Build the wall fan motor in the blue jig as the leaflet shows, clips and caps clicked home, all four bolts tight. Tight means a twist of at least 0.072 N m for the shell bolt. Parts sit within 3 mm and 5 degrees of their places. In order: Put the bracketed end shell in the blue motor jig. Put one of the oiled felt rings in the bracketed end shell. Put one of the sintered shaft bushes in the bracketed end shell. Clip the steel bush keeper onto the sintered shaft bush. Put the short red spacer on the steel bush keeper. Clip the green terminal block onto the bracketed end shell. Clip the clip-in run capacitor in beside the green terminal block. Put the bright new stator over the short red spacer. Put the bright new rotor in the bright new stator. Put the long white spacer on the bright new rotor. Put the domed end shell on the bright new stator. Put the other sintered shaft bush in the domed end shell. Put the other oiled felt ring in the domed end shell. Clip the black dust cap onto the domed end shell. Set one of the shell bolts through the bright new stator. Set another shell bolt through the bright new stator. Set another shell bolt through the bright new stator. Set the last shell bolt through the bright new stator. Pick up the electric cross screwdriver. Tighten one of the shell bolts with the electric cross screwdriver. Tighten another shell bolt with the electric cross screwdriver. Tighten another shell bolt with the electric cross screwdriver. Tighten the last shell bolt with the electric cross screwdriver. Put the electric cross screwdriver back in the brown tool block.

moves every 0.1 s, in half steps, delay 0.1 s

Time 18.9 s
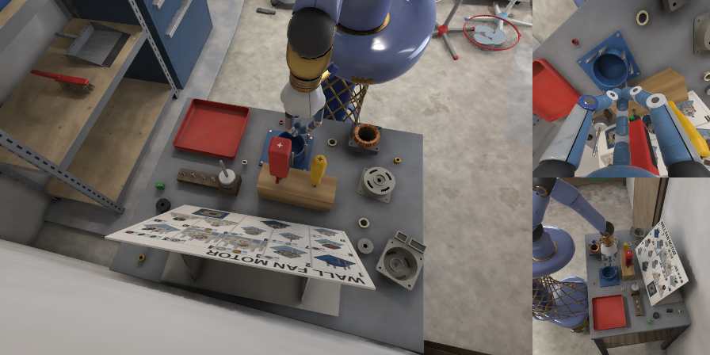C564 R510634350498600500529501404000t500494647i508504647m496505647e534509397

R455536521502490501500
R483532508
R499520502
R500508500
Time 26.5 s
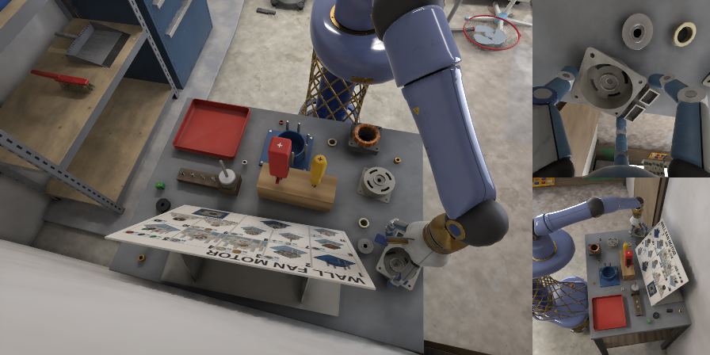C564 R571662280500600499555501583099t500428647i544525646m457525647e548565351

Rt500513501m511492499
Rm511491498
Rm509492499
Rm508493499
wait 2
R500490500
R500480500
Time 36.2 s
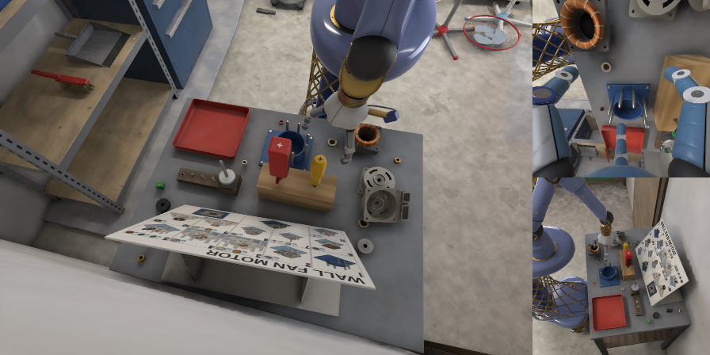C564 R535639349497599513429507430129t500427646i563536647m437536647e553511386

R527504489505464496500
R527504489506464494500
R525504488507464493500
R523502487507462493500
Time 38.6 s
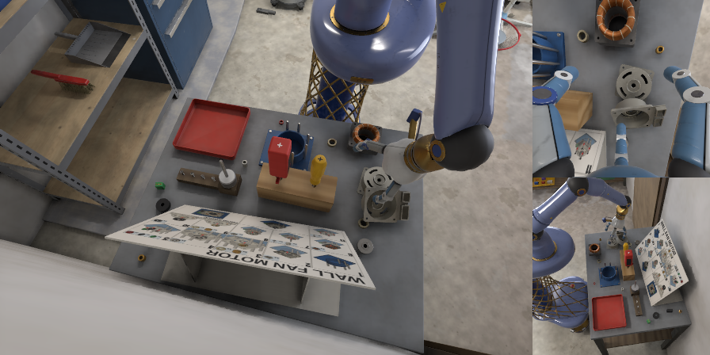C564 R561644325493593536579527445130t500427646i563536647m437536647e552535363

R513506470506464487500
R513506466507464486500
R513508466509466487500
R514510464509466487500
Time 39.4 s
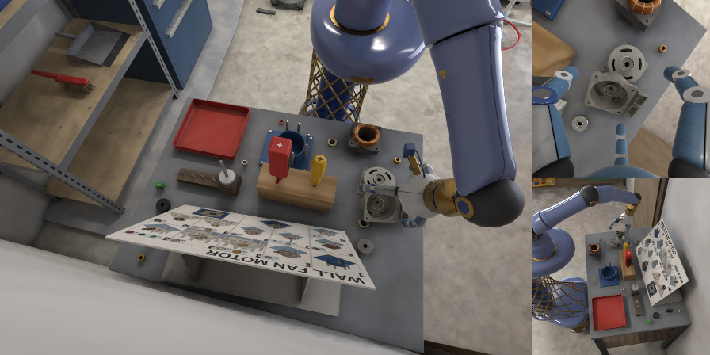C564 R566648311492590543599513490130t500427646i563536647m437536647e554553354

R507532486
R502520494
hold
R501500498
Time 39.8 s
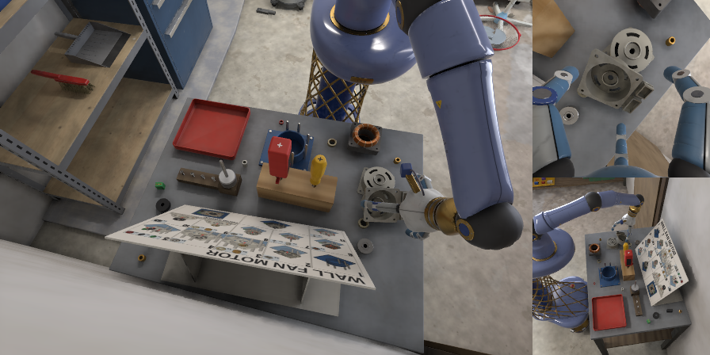C564 R568654307492590544599510499130t500427646i563536647m437536647e556563351

hold
R500500500
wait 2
R497514505
R493528510
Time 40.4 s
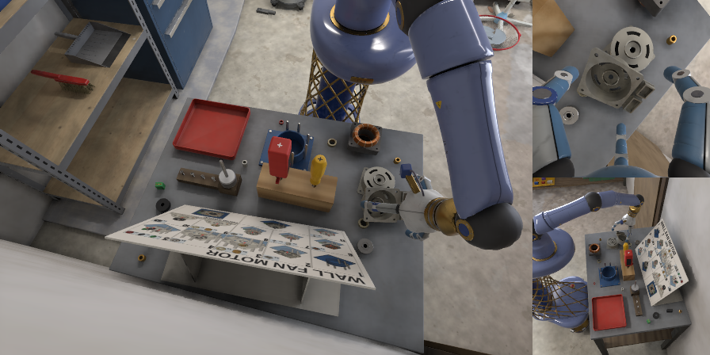C564 R568654307492590543599510498130t500427646i563536647m437536647e556563351

R494530513
R498524511
R498514506
Rt500506500i498499500m502499500
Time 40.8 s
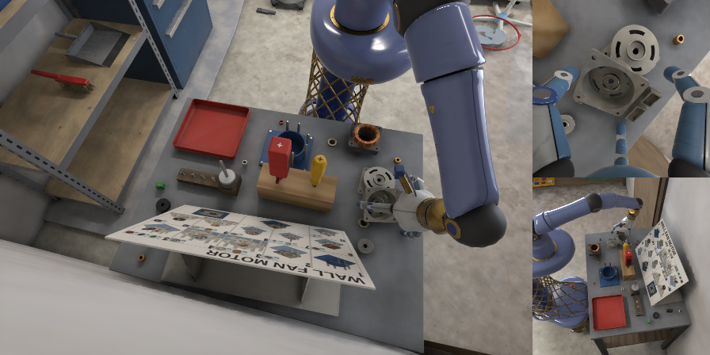C564 R567659309492590543599510498129t500427646i563536647m437536647e555564351

R501506503503500499500t500508500i496498500m505497500
R501506503504500501500t500506500i496498500
R499504504509500501500t500498500i496498500m506497501
R499504504512502501500i496497500m507496501
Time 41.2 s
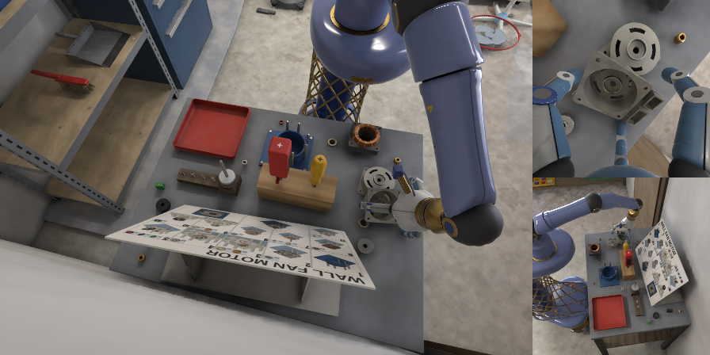C564 R567660308492590543600509498121t500434646i560535647m438536646e555564351

R501504503512502501500t500496500i496497500
R498506503513500502500i496497500m506496501
Ri496498500m506496501
Ri496498500m506496501
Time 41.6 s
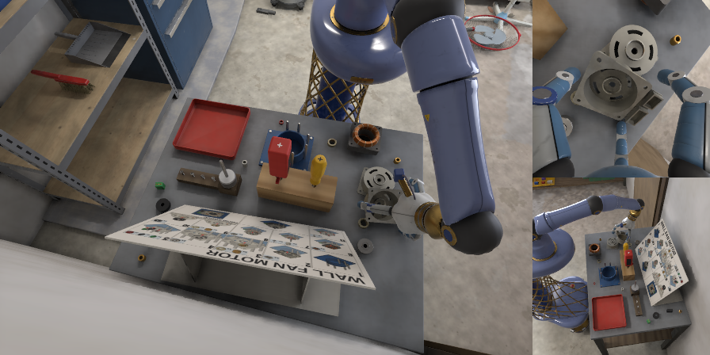C564 R567660308493587549600509498116t500430647i554531647m444533646e556570350

Ri496498500m506496501
Ri496498500m505496501
R501502503i496497500m505496500
Ri496497500m505496500
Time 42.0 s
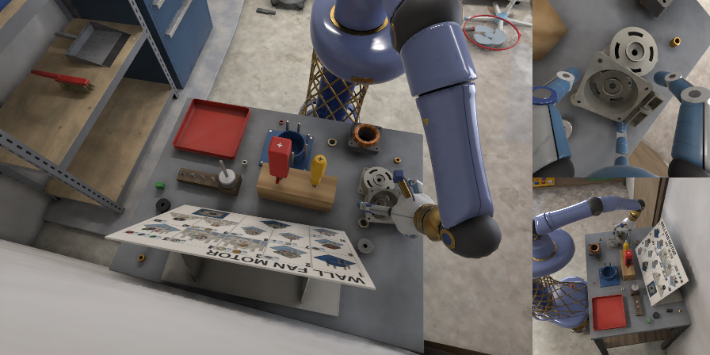C564 R567660309493587550600509498108t500429647i550529647m450530646e557571350

Ri496497500m504497500
Ri495498500m505497500
Ri495498500m505497500
Ri495498500m505497500
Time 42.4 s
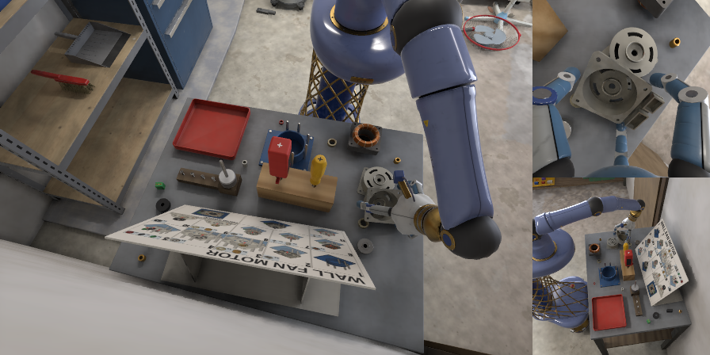C564 R567660309492586550600510498102t500429647i546526647m454527646e557572350

R500496500i496497500m505497500
R499484497i496497500m500500501
R502476494t500512501i496498500m504498500
R502474494t500518501i490495499m511494499
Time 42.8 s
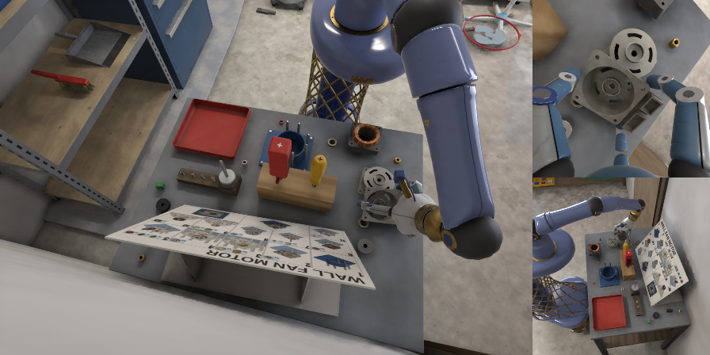C564 R567659309492586550599510498095t500429646i542523647m458524647e557571350

R501480496t500522499i484491496m518490496
Rt500517499i483490496m518490496
R501496498t500515498i482490495m518490495
Rt500517497i484491495m516491495
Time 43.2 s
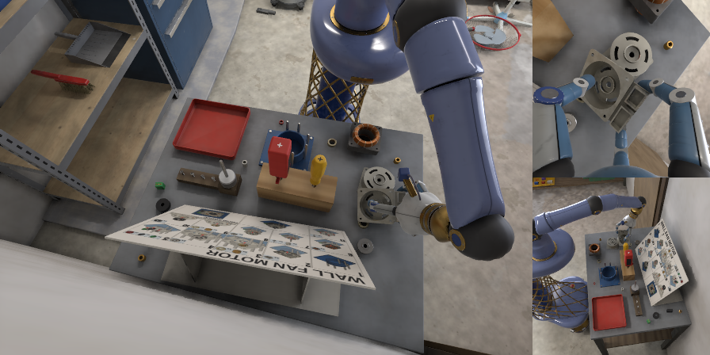C564 R567655308492586550600510498057t500453646i527515644m473515644e557570350

Rt500516497i486492496m514492496
Rt500513497i490494497m510494497
Rt500509499i492495499m508495499
Rt500508499i492496499m507496499
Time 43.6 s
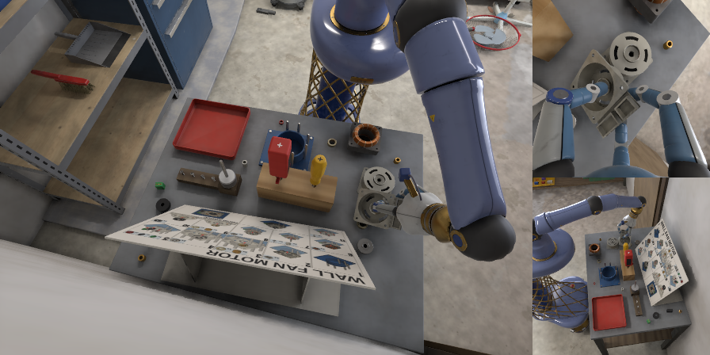C564 R567655308492586550600510498018t500472643i510506639m490506639e557570350

Rt500507499i493496499m507496499
Rt500507499i492496498m508496498
Rt500506499i491496497m509496497
Rt500507498i490495495m509495496
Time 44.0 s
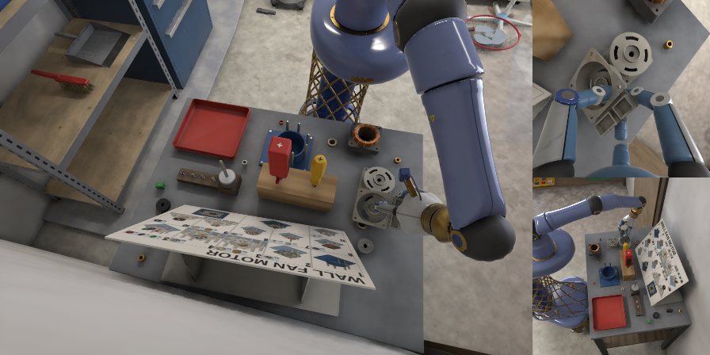C564 R567655308492586550600510498006t500480643i506503641m494502641e557570350

Rt500507497i489495494m510495495
R501498498t500508497m511495494
R504498498i488495494
R507498497500498500500
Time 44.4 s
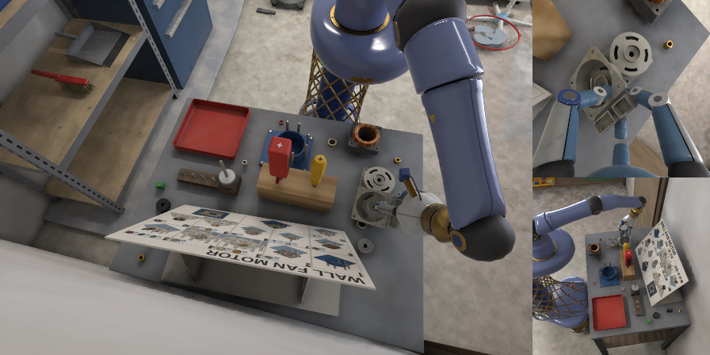C564 R567655307492586550600510498005t500480643i506502642m495502641e557570350

R509500494499496502500t500508497m511494494
R512500493498496503500i487495493
R513502494497496508500t500509496m512494493
R515504496495496511500
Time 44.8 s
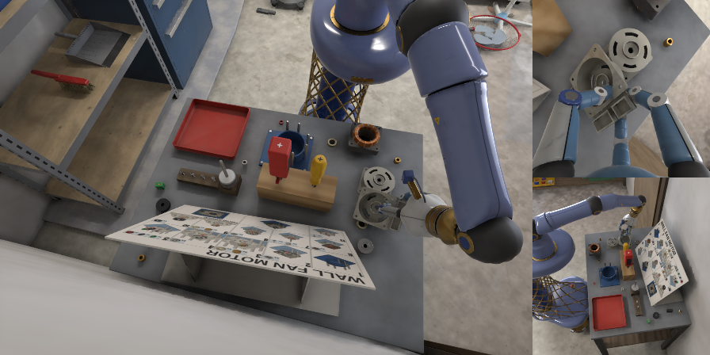C564 R569655306490586549599511501004t500481644i506501643m495502642e561572350

R516506494492496512500t500510496i486495492
R519506493491496513500m513494492
R519508493491496518500
R521510494491494518500i486494491m513493492
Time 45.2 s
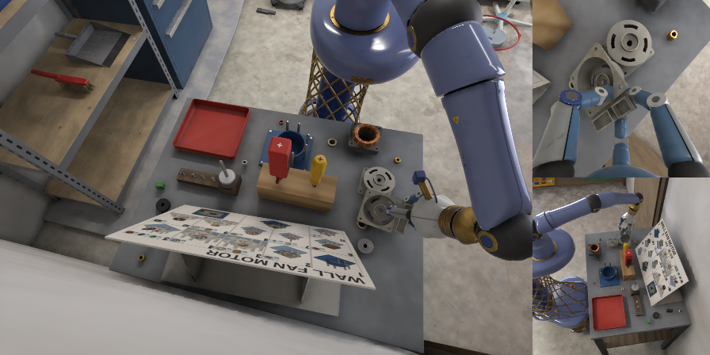C564 R572657305482587545598519502004t500481644i506501643m495502642e565572350

R519510496490494519500
R518510498488496518500
R518512498487496520500t500510496m513493492
R518512498487494520500
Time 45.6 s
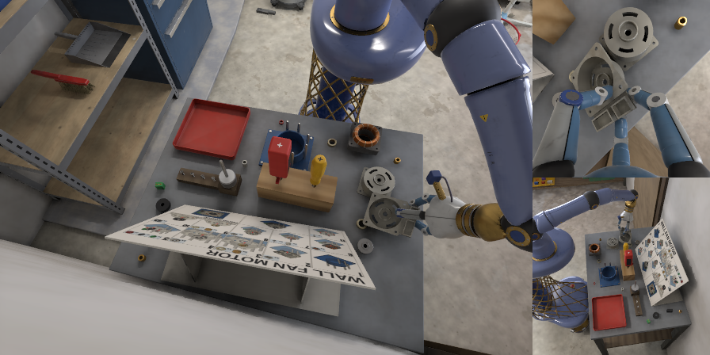C564 R576659304467587537594534504004t500481644i506501643m496502642e574572351

R517514499487494520500
R514514500488496518500i485494491m514493491
R512512501488496518500
R509512501489496517500t500511495
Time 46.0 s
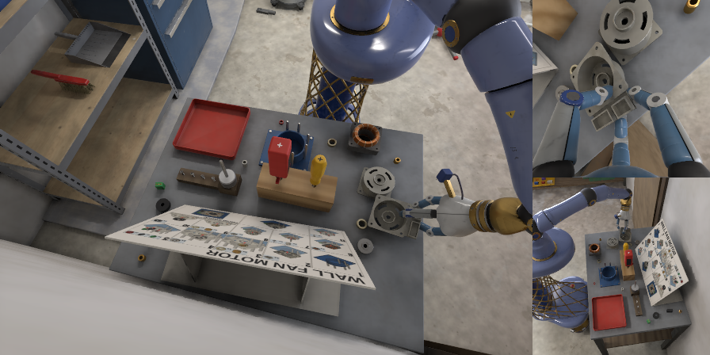C564 R579662303454584528588547503004t500481645i506501643m496502642e581573353

R506510502490496515500
R505510503491496513500
R505508503492496512500
R502506504493498510500
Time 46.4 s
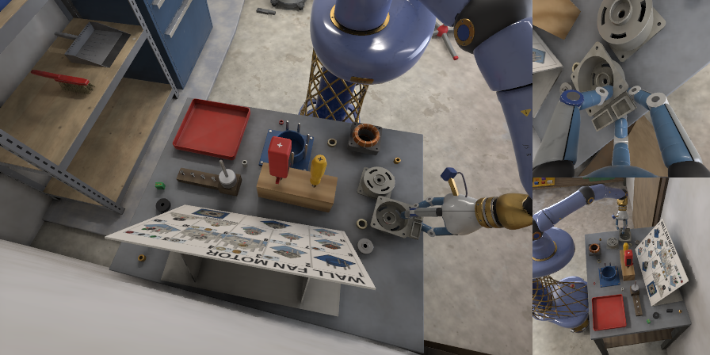C564 R580665303445581522583555503004t500482645i506501644m496502642e585573354

R501504503496498507500
R502502501497500505500
hold
R500500500497500501500t500507497i490496494m509495494
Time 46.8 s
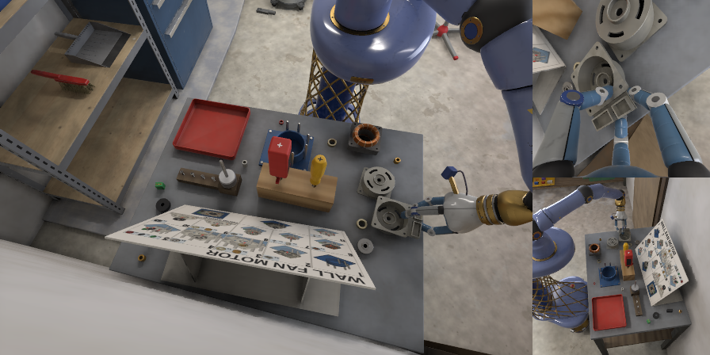C564 R580666304441578518580560501004t500482645i506501644m496502642e587574355

R503498499494496501500t500502499i497499499m502499499
R507496500492494502500t500499500i501500500m499500500
R509494501491494499500t500499500i501501500m499501500
R510492499491496496500i499500499m500500499
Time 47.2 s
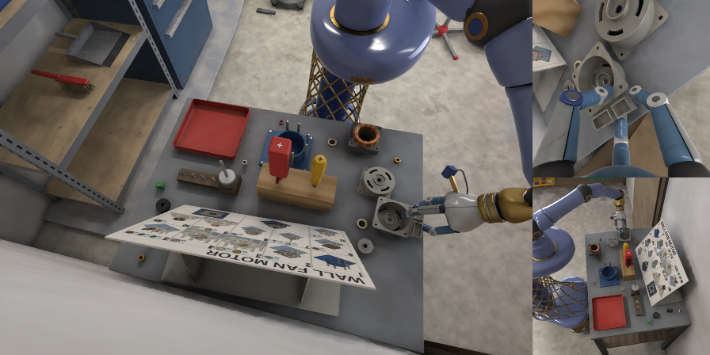C564 R581666303440579513579561501007t500480645i508501644m495503643e589570356

R511492498491500492500i500500499
R515492496489502491500t500497500i502501500m498501500
R515492496488502490500t500488500i513509501m484509502
R515490496489504488500t500493501i509507502m486508503e486472500
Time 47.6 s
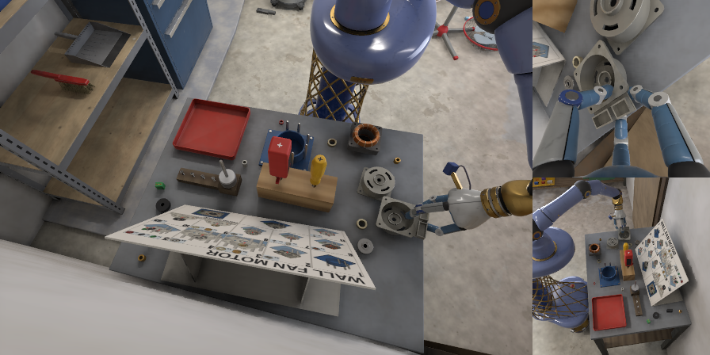C564 R583664303443582508582557497009t500479645i509502644m494503643e588565357

R511490495494510487500t500491501i512509502m481511503
R506492494497514486500i508506501m484509501
R506490494497516486500t500490501i511508501m482511500
R506488494498514484500t500494501i507505501m489507500
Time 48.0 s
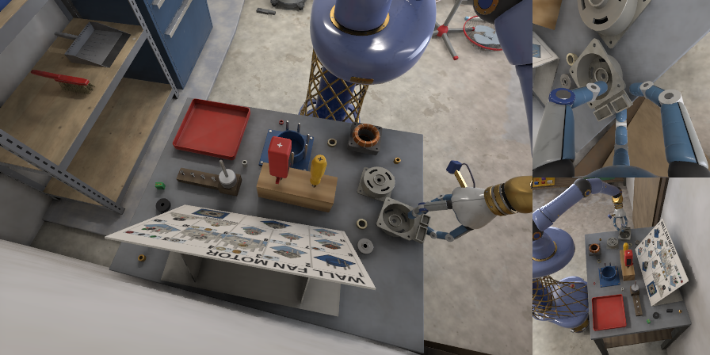C564 R586663301451587506586549489042t500468646i522511646m474515646e585561357

R498484496498508482500t500491500i509506500m496503500
R488482497497502479500t500493500i507504500m501499501
R485478497495500478500t500489500i510506500m497501501
R485480497495500478500t500494500i506504500m498501500
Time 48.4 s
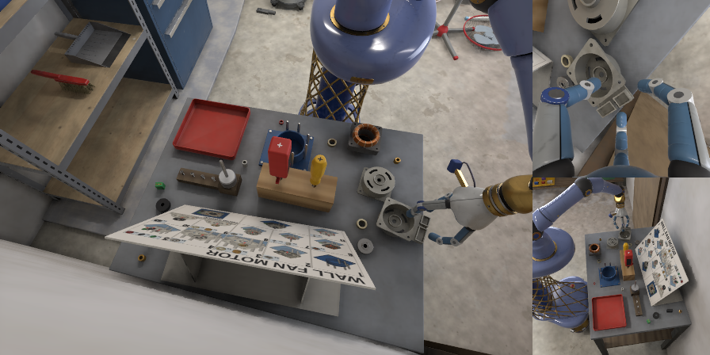C564 R586660301463593507591538483064t500457647i532518647m464521646e579556356

R479486498495500478500t500491500i508505500m494504500
R474488500497500476500t500495500i505503500m496502500
R469490499497500476500t500491500i508505500m492504500
R469492499497500476500t500495500i505503500m495503500
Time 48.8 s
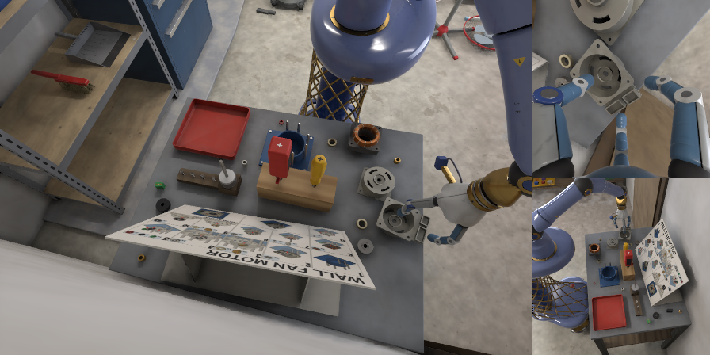C564 R582657300478597504596522482081t500448647i540523647m460524647e569547357

R471496500497500479500t500491500i508504500m492505500
R473500501498500482500t500488500i511506500m489506500
R474502502497500483500t500485500i514508500m486508500
R477502502497500486500t500482500i515509500m485509500
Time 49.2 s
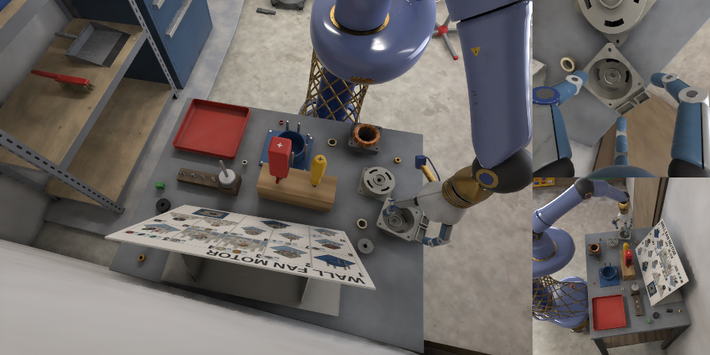C564 R577656300493600501598507481102t500437647i549528647m451529647e557543359

R487500501499500490500t500492500i511506500
Rt500497499
Rt500502499
R499500502t500502500
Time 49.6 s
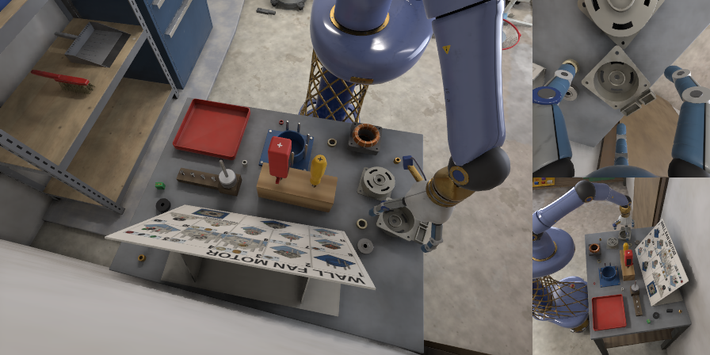C564 R574657300500600500598500481135t500423647i565537647m436537647e551542359

Rt500502500
hold
hold
R501500498500506500500
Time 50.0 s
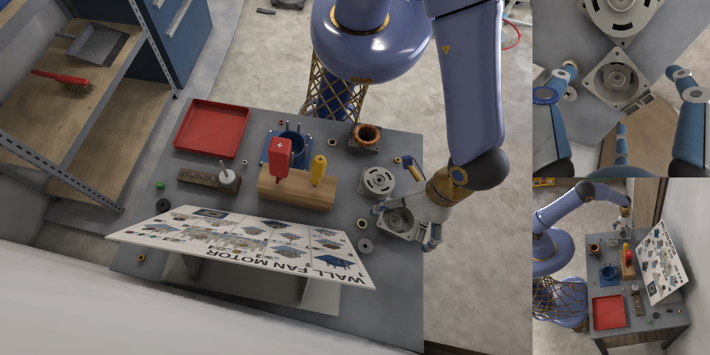C564 R574657300500600500598500481133t500425647i565537647m436537647e551542359

R503502499498514499500
R506504499498522496500
R506504499498528496500
R504506498498530496500
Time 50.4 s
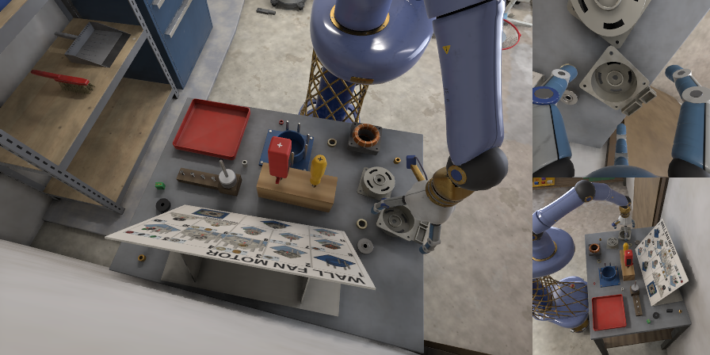C564 R575657300502600499595498470133t500425647i565537647m436537647e552542359

R506506499498528496500
R506510499499520497500
R504516498499512497500
R503522499
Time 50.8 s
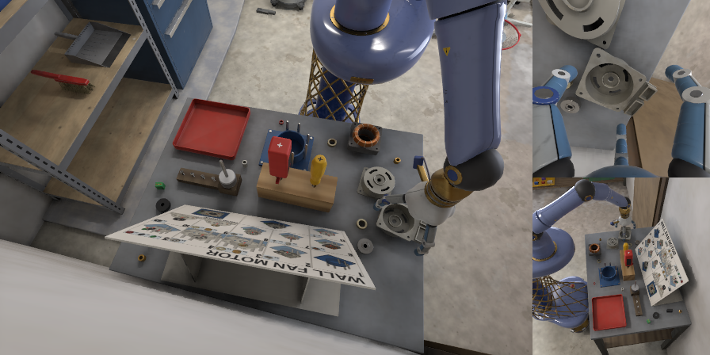C564 R576660300504600498588496453133t500425647i565537647m436537647e553543359

R500524500
R501514498
R501506498
hold
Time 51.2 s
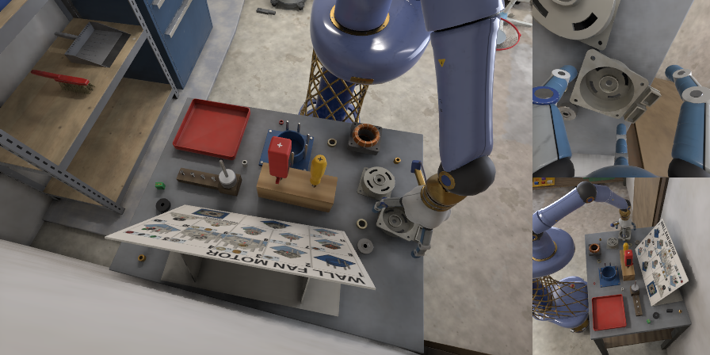C564 R576663299504600498588495452133t500425647i565537647m436537647e554545358

hold
Rt500503500i498499500m501499500
Rt500505500i496498500m503498500
hold
Rt500503500i497498500m503498500
Rt500497500i497498500m503498500
Rt500497500i497498500
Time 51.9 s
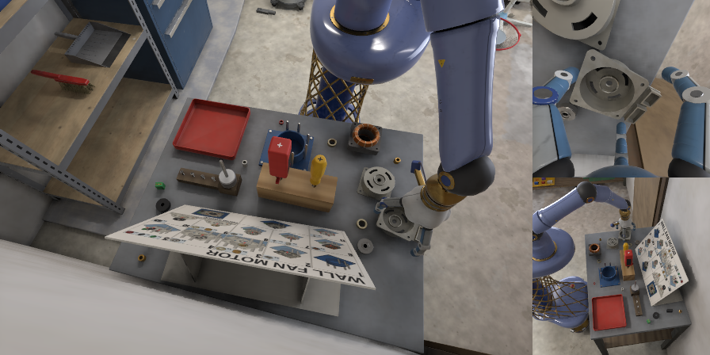C564 R576663299504600498588495453123t500428647i559534647m441534647e554545358

Ri497498500m503498500
Ri497498500m503498500
Ri497498500m503498500
Ri497498500m503498500
Ri497498500m503498500
Ri496498500m503498500
Ri496498500m503498500
Ri496498500m503498500
Ri496498500m503498500
Ri496498500m504498500
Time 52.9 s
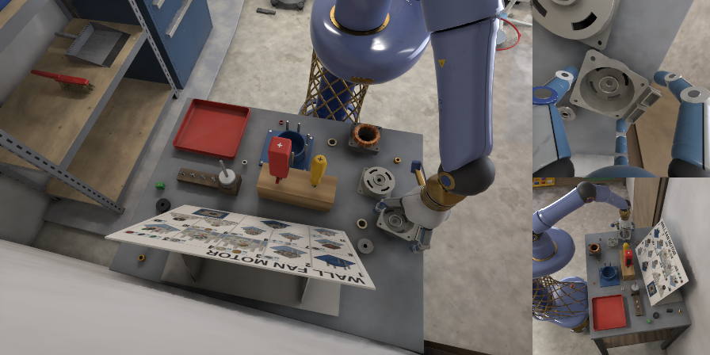C564 R576663299504600498588495453109t500427647i549528647m450529647e554545358

Ri496498500
Ri496498500m504498500
Ri496498500m504498500
Ri496498500m504498500
Ri496498500m504498500
Ri501500500m504498500
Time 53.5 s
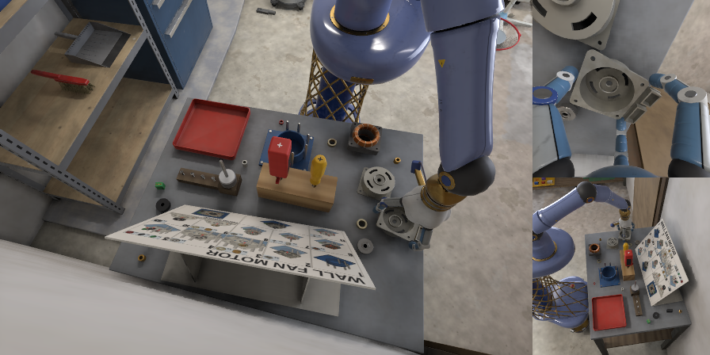C564 R576663299504600498588495453103t500427647i545526647m454526647e554545358

Ri501500500m504498500
Rt500512500i496497499
Rt500517501i489494499m509495499
Rt500520501i484491498m515491498
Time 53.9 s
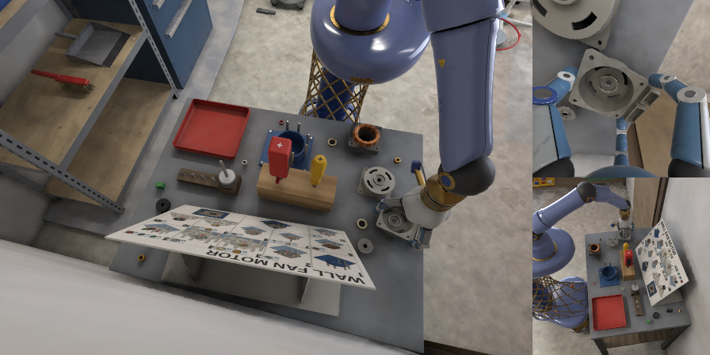C564 R576663299504600498588495453098t500430646i544526647m457526647e554545358

Rt500516501i484489498m515489497
Rm515488497
Ri486489498m513489498
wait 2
R499488502
R499478502
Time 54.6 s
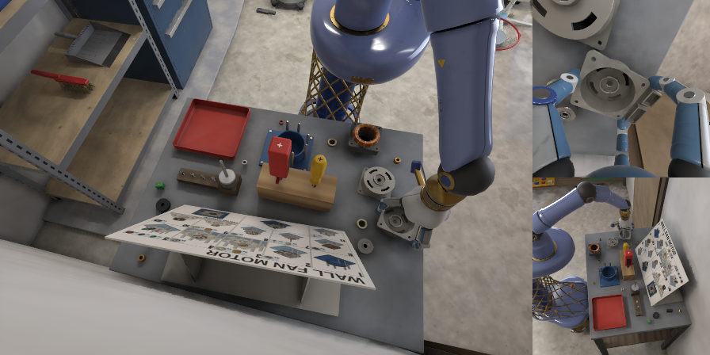C564 R576663299504600498588495453095t500432646i542527647m458527647e554545358

R500474500
R501478498
R500486500
hold
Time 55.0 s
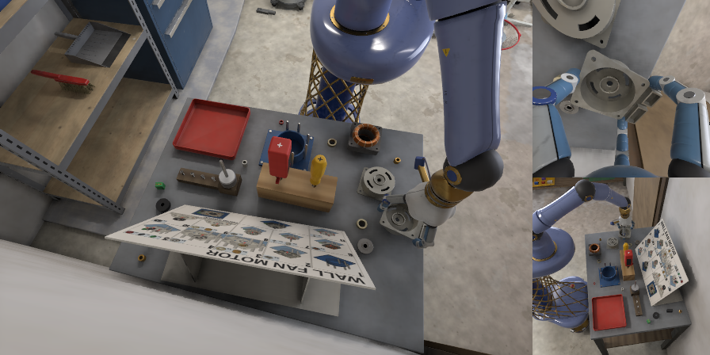C564 R576659299504600497588495453095t500432646i542527647m458527647e553542359

R500496500
hold
R500498500
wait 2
R494480508500502500500
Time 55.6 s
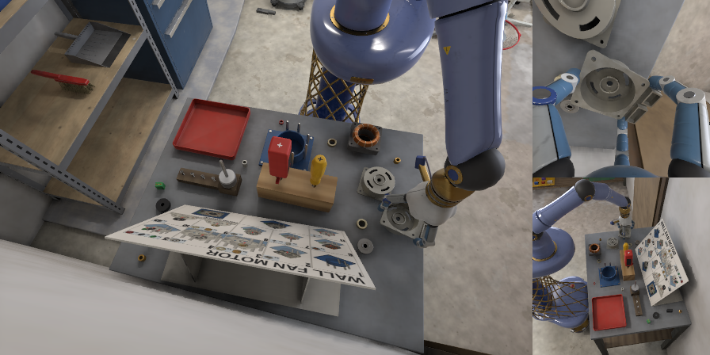C564 R576658299504600498588495453095t500432646i542527647m458527647e553542359

R490464519500506500500
R481460536502518501500
R476468547502530501500
R474474550502536501500
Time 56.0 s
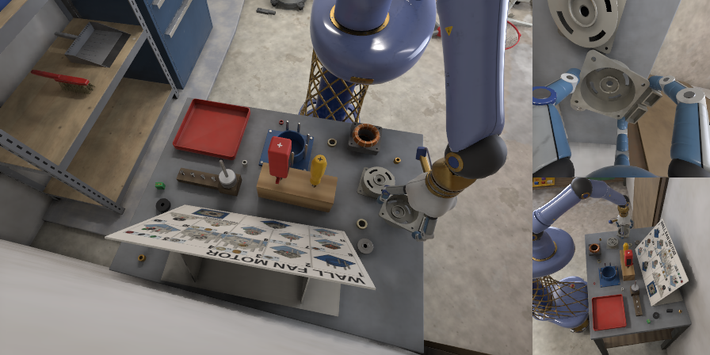C564 R574653303504600497585495447095t500432646i542527647m458527647e552536363

R474480547503536499500
R476486544503538499500
R477488542504538501500
R480490542504536501500
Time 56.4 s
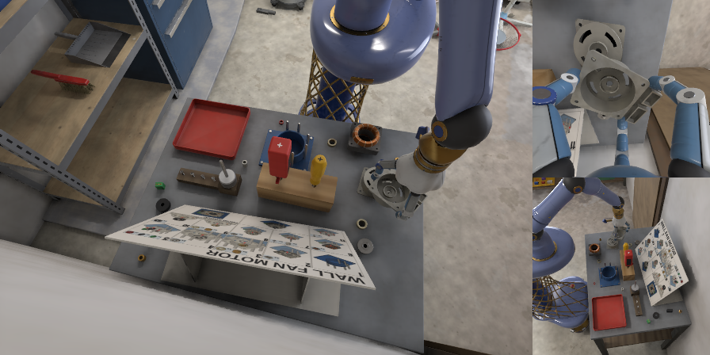C564 R569649313503600497568496426095t500432646i542527647m458527647e552527370

R480490537502536501500
R481492536502538501500
R481492536502538501500
R480492534502538501500
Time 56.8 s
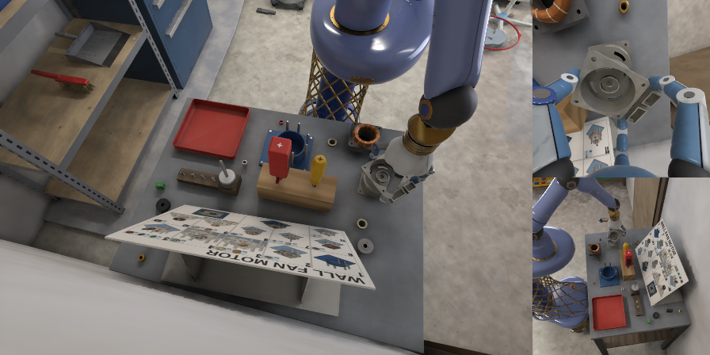C564 R565647321502600498545497411095t500432646i542527647m458527647e553521374

R478492533502536501500
R479494532503536499500
R478492529503536499500
R477492528502538501500
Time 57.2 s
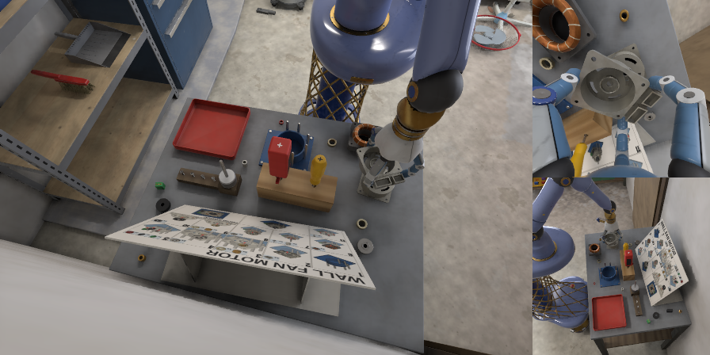C564 R560645329501600498519498402095t500432646i542527647m458527647e554517379

R477492528502538501500
R477494528502538501500
R476494525502536501500
R475494524502536501500
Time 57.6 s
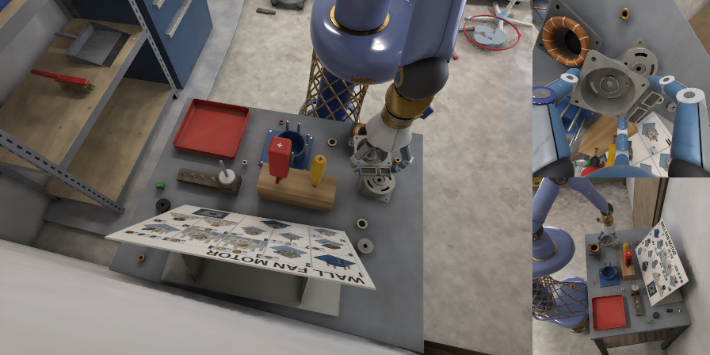C564 R555644335500600499488499401095t500432646i542527647m458527647e555514383

R473492523502536501500
R473492523502538501500
R473492523501538503500
R472492520501536503500
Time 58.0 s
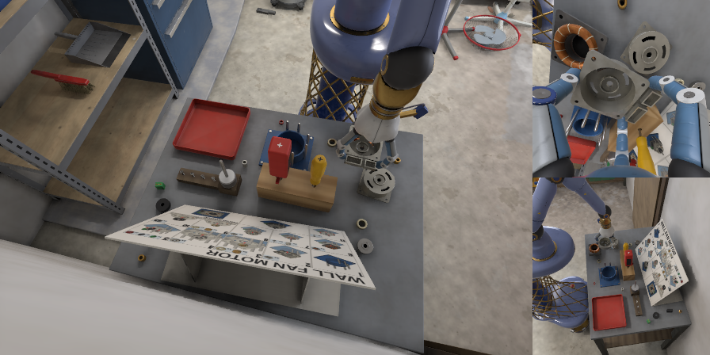C564 R550643339499600500465499406095t500432646i542527647m458527647e555512385

R471492519500536500500
R468494520500538500500
R469494518501538503500
R470492516501536503500
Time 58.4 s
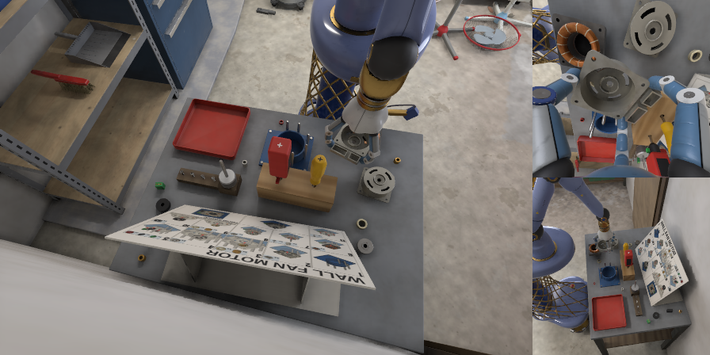C564 R543641344498600500438499422095t500432646i542527647m458527647e554510388

R468492515502536501500
R466492516500538500500
R465494513499538502500
R463494512499536502500
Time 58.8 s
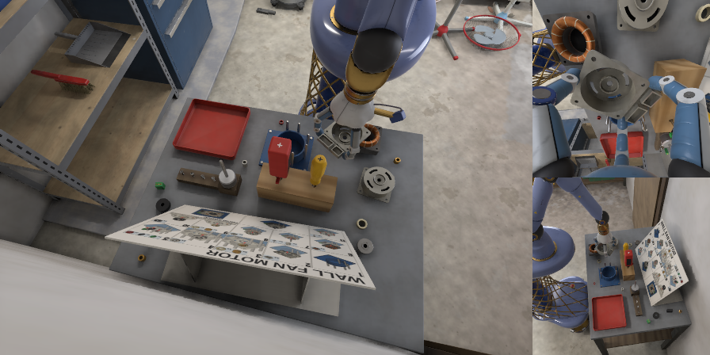C564 R537640347497600501421498439095t500432646i542527647m458527647e554509389

R463492512499536502500
R462492511499538502500
R462492511501538503500
R458492508501536503500
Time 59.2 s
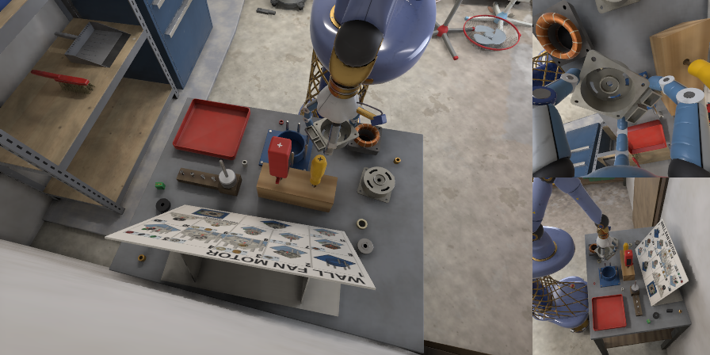C564 R529639350496600500407497462095t500432646i542527647m458527647e553509391

R456492509499536502500
R455494511499538502500
R452494511499538502500
R449496512498538503500
